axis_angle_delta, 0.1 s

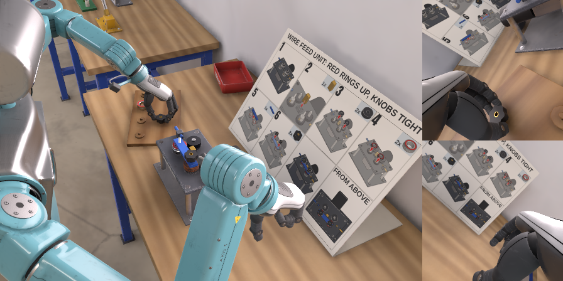R 545 -367 191, 0 0 -100, 100 5 0, 33, tips 15 14 125, 15 79 126, 6 44 74. L 504 226 31, 0 0 -100, -90 44 0, 23, tips 16 -26 124, 25 -66 125, 6 -64 125. Base. Camera 263 -729 773, 30 70 -65, 93 -38 2

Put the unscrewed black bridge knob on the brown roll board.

right position: 0.0 0.0 0.0; gripper: 3.2; thumb: -0.1 0.0 0.0; index: 0.0 -0.1 0.0; middle: 0.0 -0.1 0.0
left position: -0.1 -0.1 -0.2; gripper: 2.5; thumb: 0.0 0.0 0.0; index: 0.0 -0.1 0.0; middle: 0.0 -0.1 0.0
base: 0.0 0.0 0.0
